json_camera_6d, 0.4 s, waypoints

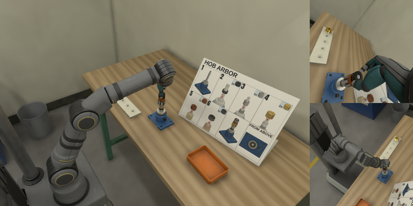R 31 -41 996, 0 76 65, 10 -65 75, 15, tips 14 20 104, 13 57 105, 6 38 52. Base. Camera 781, 1 -76 -65
{"arm": {"position": [0.031, -0.041, 0.996], "rotation": [-0.995, -0.064, 0.074, 0.097, -0.651, 0.753], "gripper": 0.015, "thumb": [0.014, 0.020, 0.104], "index": [0.013, 0.057, 0.105], "middle": [0.006, 0.038, 0.052]}, "base": [0.000, 0.000, 0.000]}

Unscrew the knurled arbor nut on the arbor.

{"arm": {"position": [0.031, -0.043, 0.995], "rotation": [-0.995, -0.065, 0.075, 0.099, -0.650, 0.753], "gripper": 0.000, "thumb": [0.014, 0.029, 0.103], "index": [0.014, 0.047, 0.103], "middle": [0.006, 0.038, 0.052]}, "base": [0.001, 0.000, -0.001]}
